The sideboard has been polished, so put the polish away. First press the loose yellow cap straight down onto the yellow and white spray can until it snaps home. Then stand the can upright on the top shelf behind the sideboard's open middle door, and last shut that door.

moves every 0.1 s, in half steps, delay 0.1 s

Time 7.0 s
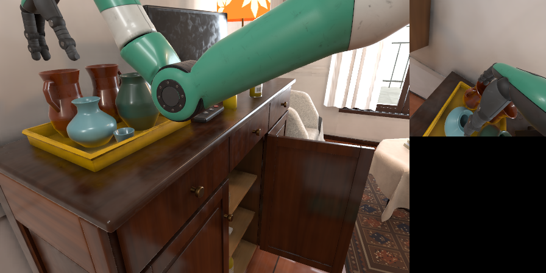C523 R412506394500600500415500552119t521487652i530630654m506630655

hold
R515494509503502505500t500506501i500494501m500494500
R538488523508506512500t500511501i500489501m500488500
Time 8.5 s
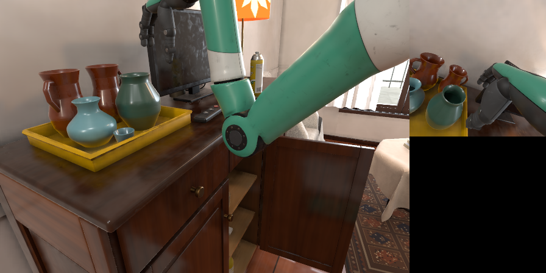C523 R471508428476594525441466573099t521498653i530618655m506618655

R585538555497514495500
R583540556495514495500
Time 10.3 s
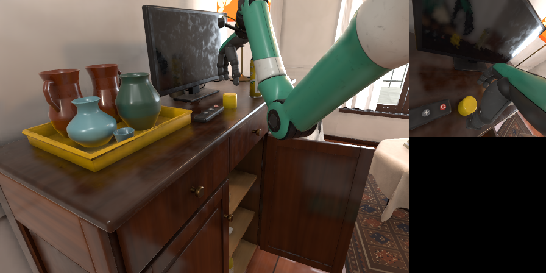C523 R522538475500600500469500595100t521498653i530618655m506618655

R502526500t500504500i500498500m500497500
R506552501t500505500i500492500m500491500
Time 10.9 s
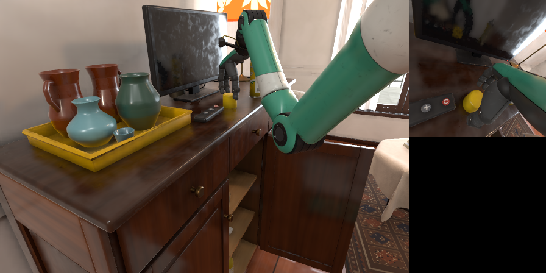C523 R522554475500600500469500595084t522505653i530610655m506609655

R500520498t500506501i500495500m500497500
Rt500502500i500499500m500499500
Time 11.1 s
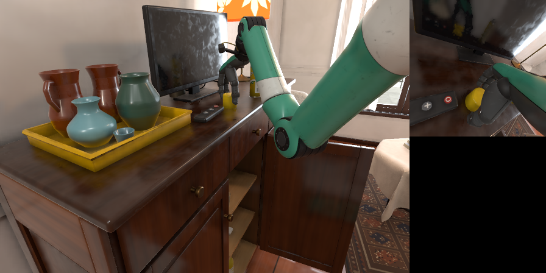C523 R522556475500600500469500595081t522507653i530609655m506608655

Rt500505500i500499500m500499500
R500500500t500510500i500495500m500497500
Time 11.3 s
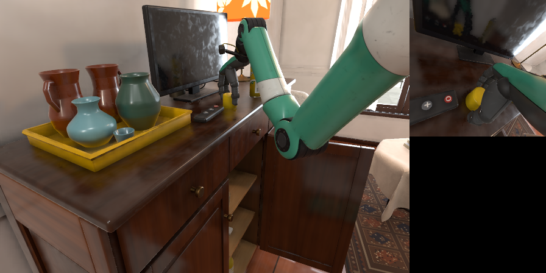C523 R522556475500600500469500595077t522509654i530608655m506607655

Rt500501500i500499500
Rt500503500i500497500m500495500
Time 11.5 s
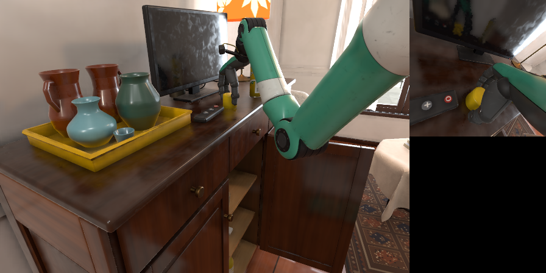C523 R522556475500600500469500595070t522515654i530605655m506605655

Rt500502500i500496500m500495500
Ri500496500m500495500
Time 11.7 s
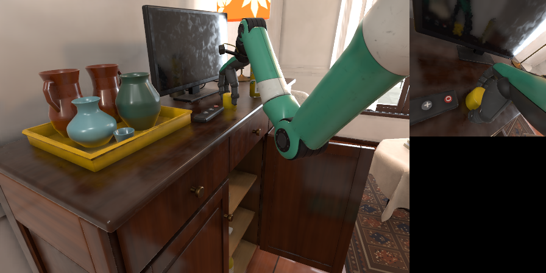C523 R522556475500600500469500595068t522514654i530604655m506602655

Rt500503500i500496500m500495500
Rt500503500i500496500m500495500
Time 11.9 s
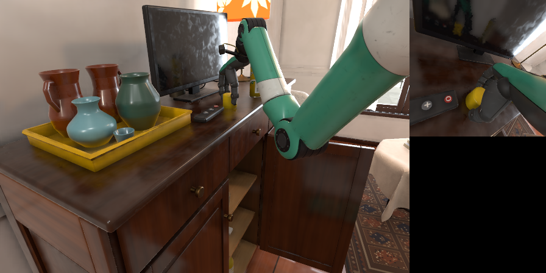C523 R522556475500600500469500595063t522516654i530601655m506599655

Rt500503500i500495500m500495500
Rt500503500i500495500m500495500
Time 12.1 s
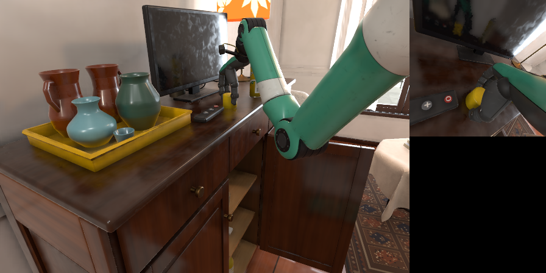C523 R522556475500600500469500595058t522518654i530598655m506596655

Rt500504500i500494500m500495500
Rt500504500i500494500m500495500
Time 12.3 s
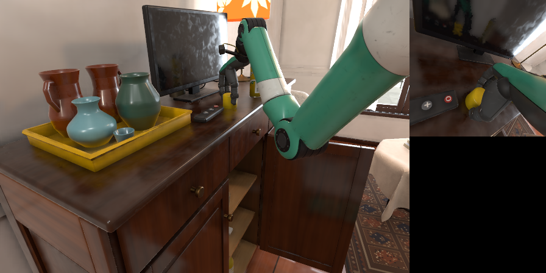C523 R522556475500600500469500595054t522520654i530595655m506593655

Rt500499500i500494500m500499500
Rt500501499i500498499
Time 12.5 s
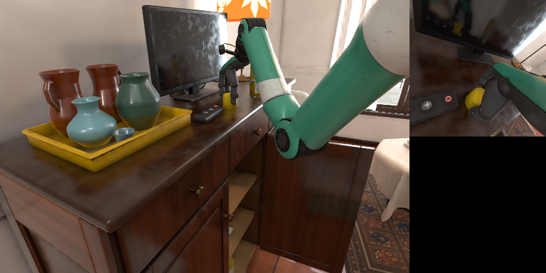C523 R522556475500600500469500595052t522519654i530592655m506592655

Rt500512498i500494499m500497499
Rt501523496i500489497m500493498
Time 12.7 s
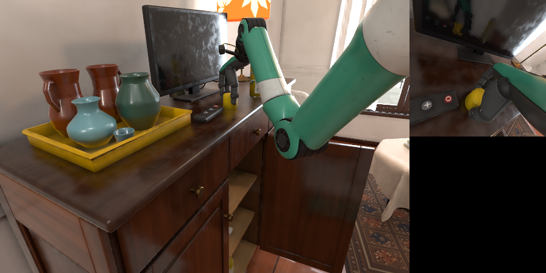C523 R522556475500600500469500595051t522520653i530592655m506592655

Rt502528495i500484497m500491498
Rt502526495i500483496m500491497
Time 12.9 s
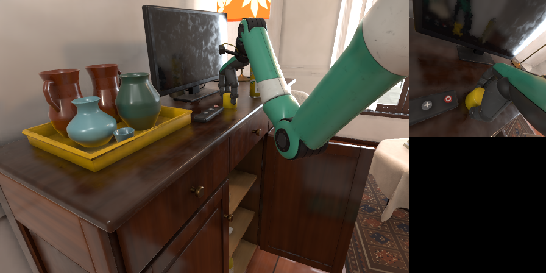C523 R522556475500600500469500595049t522522653i530591654m506591655

Ri499483496m500490497
Rt502526494
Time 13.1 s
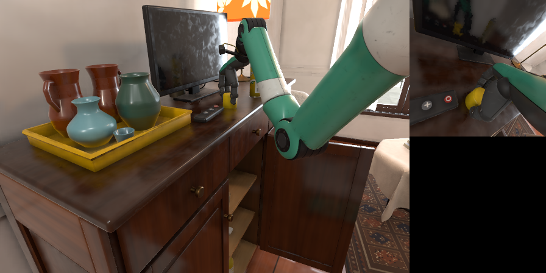C523 R522556475500600500469500595048t522522653i530591654m506591654

hold
R500496500
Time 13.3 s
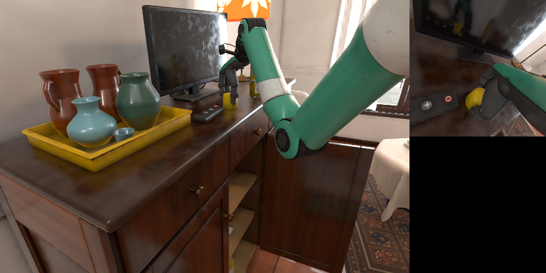C523 R522556475500600500469500595048t522522653i529591654m505591654

R502474502
R503450507500502502500
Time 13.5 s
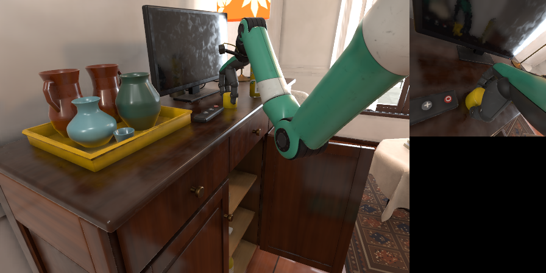C523 R522554475500600500469500595048t522522653i529591654m505591654

R508434522500504502500
R513426537500506502500
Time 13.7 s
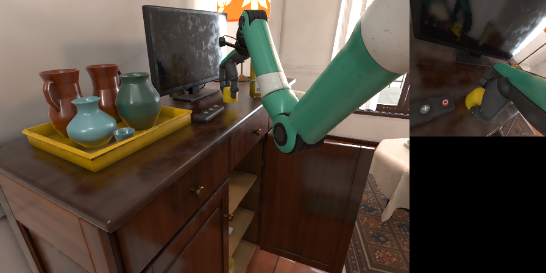C523 R523547477499600500470500596048t522522653i529591654m505591654

R518418544502506502500
R520412544502506500500
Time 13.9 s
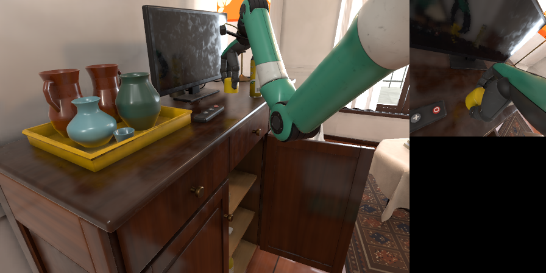C523 R525538482498600500473499596048t522522653i529591654m505591654

R526410544502506500500
R530412544502506500500
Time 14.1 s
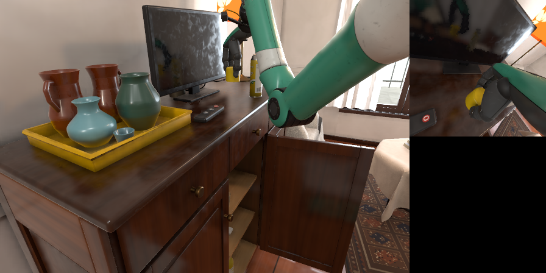C523 R528528487498600501475499597048t522522653i529591654m505591654

R534414545502506498500
R536418547502506498500
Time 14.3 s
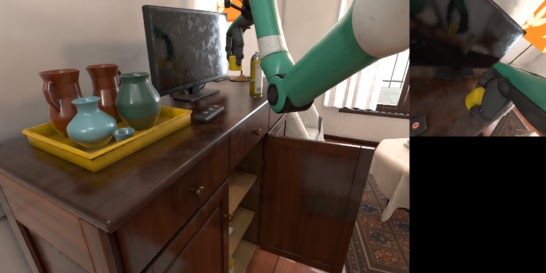C523 R532518492499600501477499597048t522522653i529591654m505591654

R539420550500506498500
R545426553500506498500
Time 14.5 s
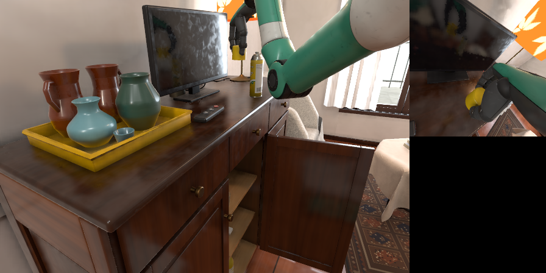C523 R536509498500600501480499598048t522522653i529591654m505591654

R553442555500508498500
R559462554500510498500
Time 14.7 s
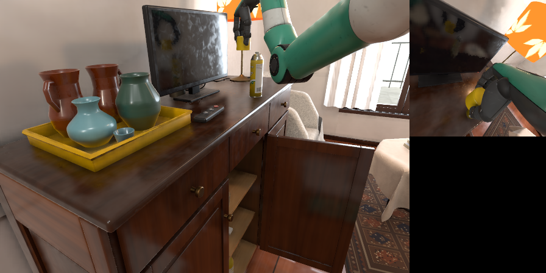C523 R542502504500600500482500598048t522522653i529591654m505591654

R558488548500512498500
R552510538502512500500
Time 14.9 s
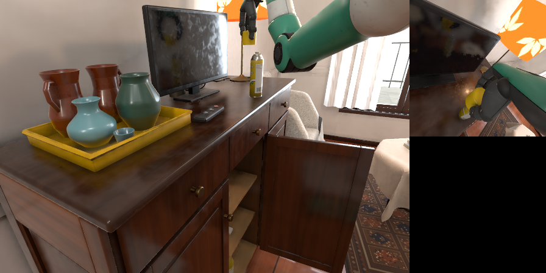C523 R549501510501600499487501599048t522522653i529591654m505591654

R540520526502508500500
R530520516502506500500t501526495
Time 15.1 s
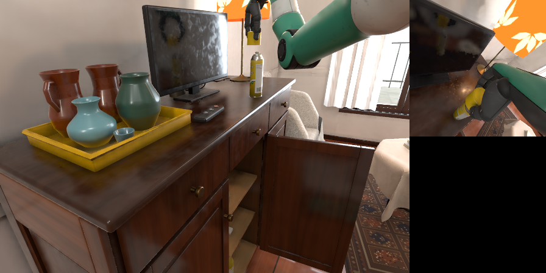C523 R553503513500600499490501600048t522522653i529591654m505591654

R515512507
hold
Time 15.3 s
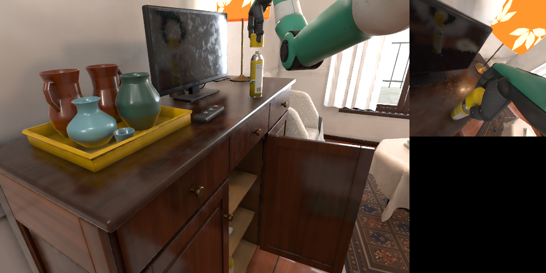C523 R555504514500600500491500600048t522522653i529591654m505591654

hold
hold
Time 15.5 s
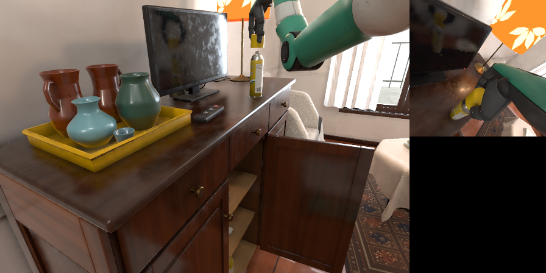C523 R555504514500600500492500600048t522522653i529591654m505591654

R501514504
R501530506
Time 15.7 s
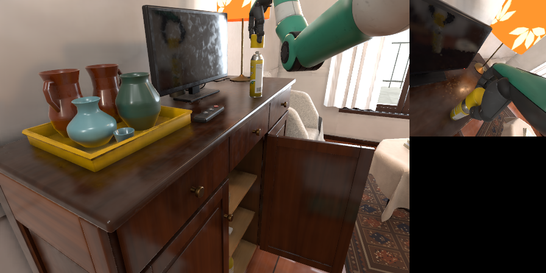C523 R555505514500600500492500600048t522522653i529591654m505591654

R503538505
R504536501
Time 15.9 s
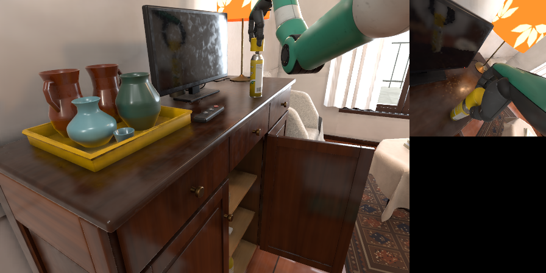C523 R555510515500600500492500600048t522522653i529591654m505591654

R502530500
R500524502
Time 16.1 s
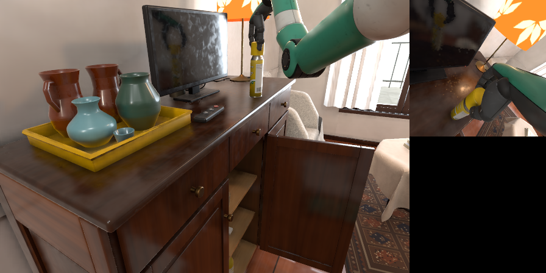C523 R556513515500600500492500600048t522522653i529591654m505591654

R500516502
R500514500
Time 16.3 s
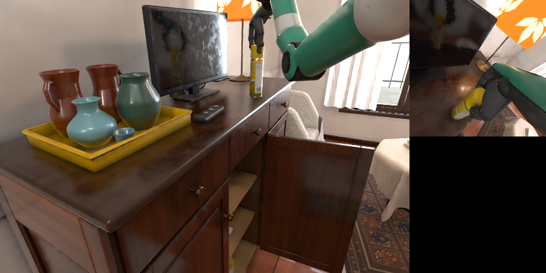C523 R556515515500600500492500600048t522522653i529591654m505591654

R500514500
R500520502
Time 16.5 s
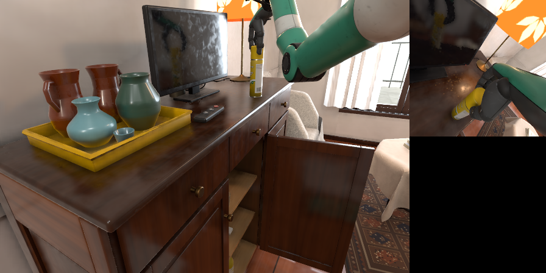C523 R556516515500600501492499600048t522522653i529591654m505591654

R500524502
R500528502
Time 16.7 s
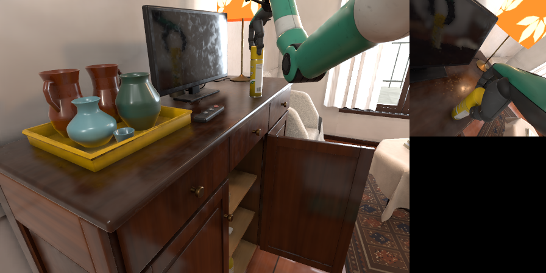C523 R556516515500600501492499600048t522522653i529591654m505590654

hold
R500528502
hold
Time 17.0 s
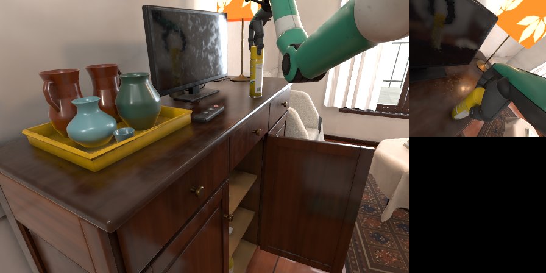C523 R556516515500600501492499600048t522522653i529590654m505590654

hold
R502516502
R502506500
R502496500
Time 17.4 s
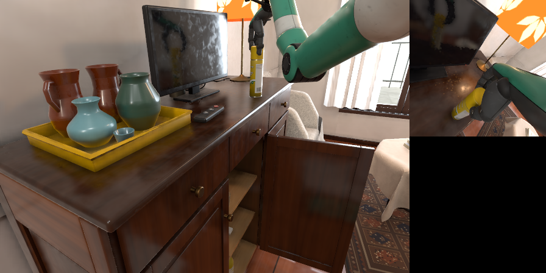C523 R556516515500600500492500600048t522522653i529590654m505590654

R502488500500500500500
R502486502
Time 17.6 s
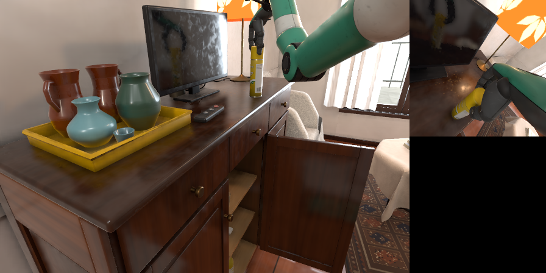C523 R556515515500600500492500600048t522522653i529591654m505590654

hold
hold
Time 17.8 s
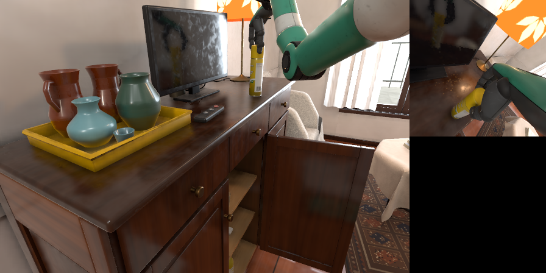C523 R556514515500600500492500600048t522522653i529591654m505591654

hold
R498504500
